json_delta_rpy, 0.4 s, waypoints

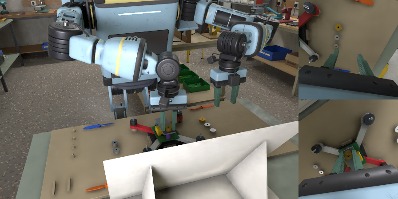R 498 -4 86, 0 0 -100, -23 -97 0, 23. L 459 222 120, 0 0 -100, -1 100 0, 54. Base. Camera 1126 -220 525, -87 21 -45, 26 96 -4

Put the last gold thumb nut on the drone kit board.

{"right": {"position": {"x": 1.3, "y": -1.8, "z": 0.1}, "rotation": {"roll": 0.0, "pitch": 0.1, "yaw": 51.6}, "grip": 0.12}, "left": {"position": {"x": 0.0, "y": -0.3, "z": 0.0}}}
